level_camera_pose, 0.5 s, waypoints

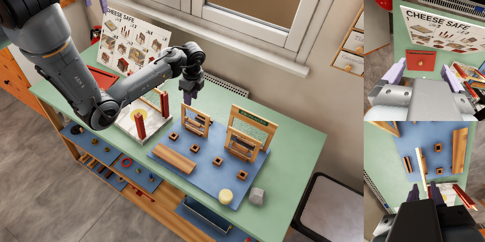R 32 766 715, 0 100 0, -56 0 -83, 32. L -393 637 1172, 0 100 0, 84 0 -55, 94. Base. Camera 978, 0 79 62, 100 0 0
R508691429500600500444500417032 L402659543500600500584500445094 B500500500

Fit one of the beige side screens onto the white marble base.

R509706428500600500444500417032
